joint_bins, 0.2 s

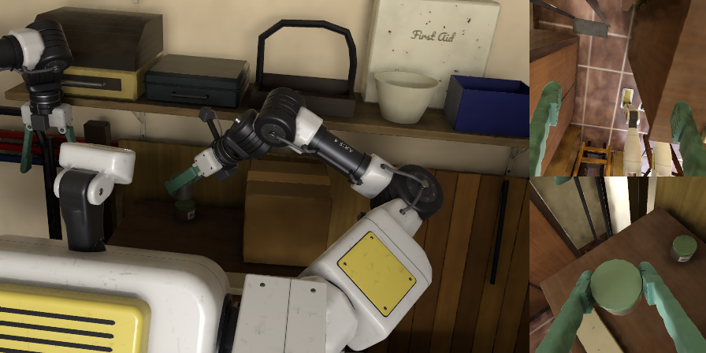R joints 131 35 -65 115 -70 5 118, 552 -29 210, 35 66 -67, 88 -48 0, 47. L joints 168 21 -131 80 -83 49 134, 592 291 188, 0 0 -100, 0 -100 0, 124. Torso joints 461. Camera -475 -285 743, 90 6 -44, 10 -99 6

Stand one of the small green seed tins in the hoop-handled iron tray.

149 138 119 115 128 147 124 77 128 128 128 128 128 128 128 255 128
